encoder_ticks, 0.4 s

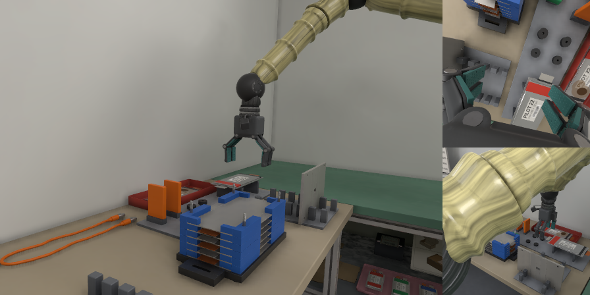R joints 121 32 26 99 -61 -45 -35, 761 -287 967, 0 1 -100, 96 -28 0, 112. Torso joints 773. Base. Camera 596 612 1130, 27 -96 -13, -96 -27 3
3430,2412,2339,3174,1354,1540,1651,112,773,0,0,2048

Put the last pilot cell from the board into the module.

3379,2462,2343,3073,1365,1517,1539,112,773,0,0,2048
